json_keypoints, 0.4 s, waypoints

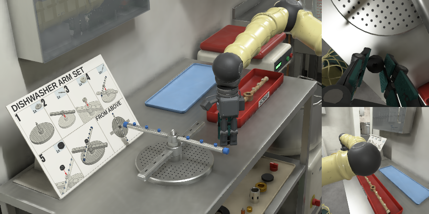R 530 69 65, 0 0 -100, 59 -81 0, 30. Camera -93 1357 906, 49 -74 -46, -85 -53 -6
{"arm": {"points": [529.4, 68.9, 184.5, 514.9, 89.7, 64.6, 544.2, 49.2, 64.5]}}

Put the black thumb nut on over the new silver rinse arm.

{"arm": {"points": [547.5, 86.2, 274.2, 541.5, 94.5, 154.3, 553.3, 78.3, 154.2]}}
